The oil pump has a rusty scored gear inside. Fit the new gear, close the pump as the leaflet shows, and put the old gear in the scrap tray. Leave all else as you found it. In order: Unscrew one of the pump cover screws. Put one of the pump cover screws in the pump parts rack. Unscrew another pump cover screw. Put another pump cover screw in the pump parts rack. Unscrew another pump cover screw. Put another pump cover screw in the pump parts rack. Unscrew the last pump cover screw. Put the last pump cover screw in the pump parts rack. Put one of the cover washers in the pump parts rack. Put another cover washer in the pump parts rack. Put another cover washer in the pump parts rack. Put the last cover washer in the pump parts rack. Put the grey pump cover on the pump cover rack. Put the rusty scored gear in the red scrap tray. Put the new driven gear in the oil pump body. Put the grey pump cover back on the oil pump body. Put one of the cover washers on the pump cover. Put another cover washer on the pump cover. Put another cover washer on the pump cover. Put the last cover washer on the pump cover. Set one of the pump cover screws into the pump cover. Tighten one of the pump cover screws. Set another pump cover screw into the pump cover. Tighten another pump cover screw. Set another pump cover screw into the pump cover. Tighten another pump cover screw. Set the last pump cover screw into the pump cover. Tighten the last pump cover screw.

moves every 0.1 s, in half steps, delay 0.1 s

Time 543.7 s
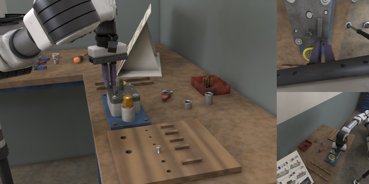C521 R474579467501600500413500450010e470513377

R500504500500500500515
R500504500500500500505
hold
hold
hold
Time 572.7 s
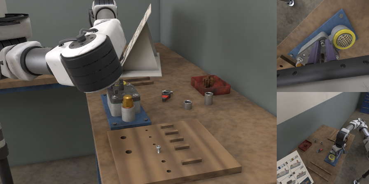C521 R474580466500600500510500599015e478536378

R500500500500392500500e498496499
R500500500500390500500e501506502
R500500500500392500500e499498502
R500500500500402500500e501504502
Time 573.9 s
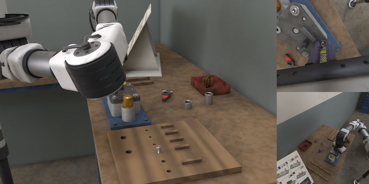C521 R474580467500600500401500517015e479539378

hold
hold
hold
hold
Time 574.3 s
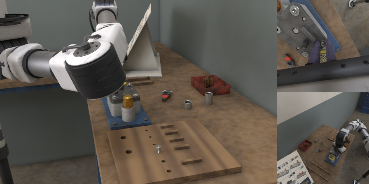C521 R474580467500600500401500517014e480539378

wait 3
R500500500500502500500
R500500500500510500500
R500500500500524500500
R498500499500546500500
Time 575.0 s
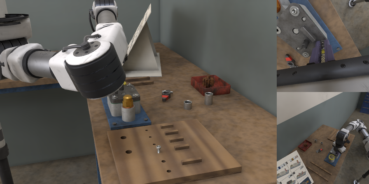C521 R474580467500600500402500522010e479538378

R498500499500568500500
R498500499500588500500
R500500500500602500500e483452493
R500498500500608500500e481446495
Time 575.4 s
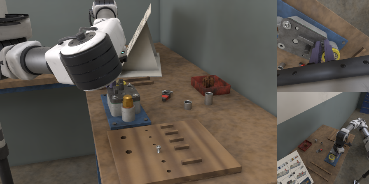C521 R474580467500600500421500561010e478534377

R500498500500610500500e481446495
R500498500500610500500e480448497
R500500500500610500500e479448500
R500500500500608500500
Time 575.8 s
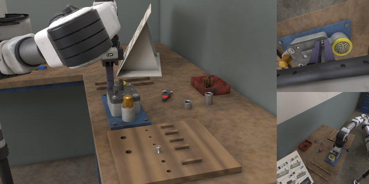C521 R474580466500600500489500599010e474523376

R498500501500608500500e491478502
R498500501500610500500e496486501
R498500501500610500500e502502501
R498500501500610500500e500502500
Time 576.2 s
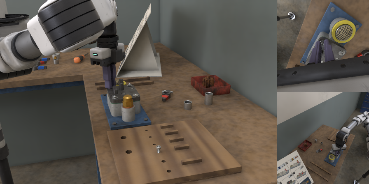C521 R474580466500600500563500577010e471516377

R498500501500608500500e502510499
R499500502500608500500e500498500
R499500502500610500500e502502499
R499500502500610500500e500496500
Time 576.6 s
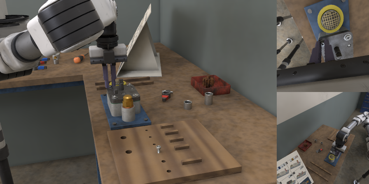C521 R474580466500600500600500499010e471516377

R499500502500610500500e501502498
R499500502500610500500e498494499
R499502502500610500500e502500499
R499502502500608500500e504508499
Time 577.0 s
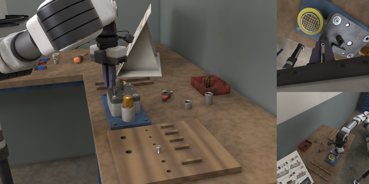C521 R474580467500600500569500427010e471516377

R500502500500608500500e502504499
R500502500500610500500e502504499
R500502500500610500500e500498500
R499502502500610500500e500500500
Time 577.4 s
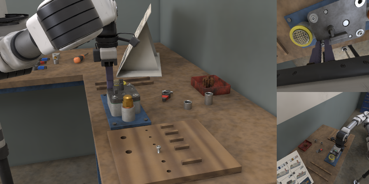C521 R474580467500600500506500400010e471516376

R498500501500608500500e499496502
R498500499500598500500e493486502
R498500499500584500500e500502500
R500500500500564500500e504510499
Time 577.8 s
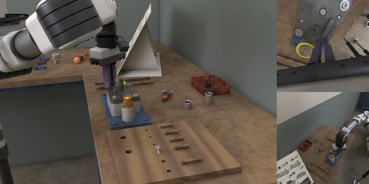C521 R474580467500600500435500424010e470515377

R499500502500542500500
R499500502500520500500
hold
hold
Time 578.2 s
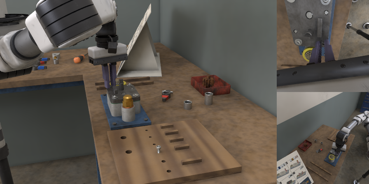C521 R474580467501600500413500450010e470515377

R498500499500500500514
R498500499500500500505
hold
hold
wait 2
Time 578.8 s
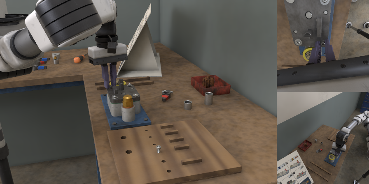C521 R474580467501600500413500451015e470514377

R502500501500498500500
R500500500500488500500
R500502500500476500500
R500500500500454500500
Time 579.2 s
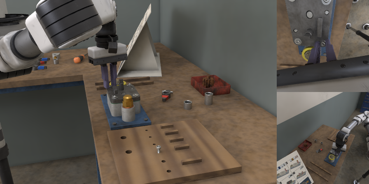C521 R474580467501600500416500446015e471515377

R502500501500432500500
R502502501500412500500e521550500
R500502500500398500500e522556502
R500502500500392500500e520554503
